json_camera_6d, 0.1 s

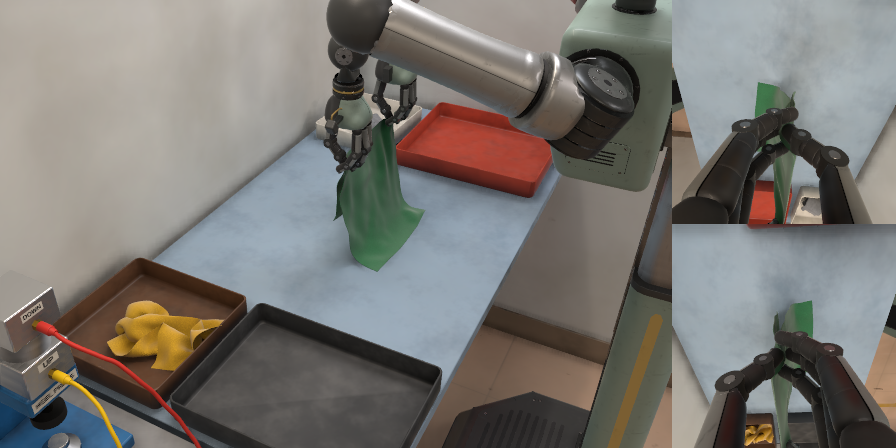R 130 -244 1574, 0 83 56, 90 25 -37, 0, tips 0 -10 145, 23 -1 144, 0 9 147, -23 -2 145. L 23 -125 1404, 0 83 56, -90 -25 37, 0, tips 0 6 145, 23 6 144, 0 -11 148, -23 2 145. Base. Camera 933, 0 -83 -56
{"right": {"position": [0.130, -0.244, 1.574], "rotation": [0.445, -0.504, 0.741, 0.896, 0.253, -0.366], "gripper": 0.000, "thumb": [0.000, -0.010, 0.145], "index": [0.023, -0.001, 0.144], "middle": [0.000, 0.009, 0.147], "ring": [-0.023, -0.002, 0.145]}, "left": {"position": [0.023, -0.125, 1.404], "rotation": [-0.446, 0.505, -0.739, -0.895, -0.252, 0.368], "gripper": 0.000, "thumb": [0.000, 0.006, 0.145], "index": [0.023, 0.006, 0.144], "middle": [0.000, -0.011, 0.148], "ring": [-0.023, 0.002, 0.145]}, "base": [0.000, 0.000, 0.000]}

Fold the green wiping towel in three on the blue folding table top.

{"right": {"position": [0.136, -0.264, 1.558], "rotation": [0.452, -0.505, 0.735, 0.892, 0.251, -0.376], "gripper": 0.000, "thumb": [0.000, 0.002, 0.139], "index": [0.023, -0.002, 0.144], "middle": [0.000, 0.000, 0.144], "ring": [-0.023, -0.005, 0.143]}, "left": {"position": [0.028, -0.145, 1.387], "rotation": [-0.449, 0.505, -0.737, -0.894, -0.249, 0.374], "gripper": 0.000, "thumb": [0.000, -0.004, 0.140], "index": [0.023, 0.006, 0.144], "middle": [0.000, 0.000, 0.144], "ring": [-0.023, 0.004, 0.144]}, "base": [0.000, 0.000, 0.000]}
